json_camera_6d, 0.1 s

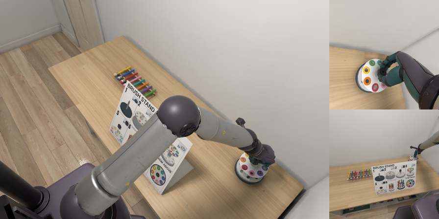R 382 210 964, 0 63 77, 99 -10 9, 19, tips 16 28 124, 24 63 125, 6 63 125, -10 43 56, -22 42 50. Base. Camera 1836, 0 -62 -79
{"arm": {"position": [0.382, 0.210, 0.964], "rotation": [-0.131, -0.768, 0.627, 0.991, -0.098, 0.086], "gripper": 0.019, "thumb": [0.016, 0.028, 0.124], "index": [0.024, 0.063, 0.125], "middle": [0.006, 0.063, 0.125], "ring": [-0.010, 0.043, 0.056], "little": [-0.022, 0.042, 0.050]}, "base": [0.000, 0.000, 0.000]}

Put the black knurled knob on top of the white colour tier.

{"arm": {"position": [0.381, 0.211, 0.964], "rotation": [-0.035, -0.774, 0.633, 0.999, -0.022, 0.028], "gripper": 0.004, "thumb": [0.016, 0.045, 0.120], "index": [0.022, 0.055, 0.122], "middle": [0.006, 0.054, 0.122], "ring": [-0.010, 0.043, 0.055], "little": [-0.021, 0.041, 0.051]}, "base": [0.000, 0.000, 0.000]}
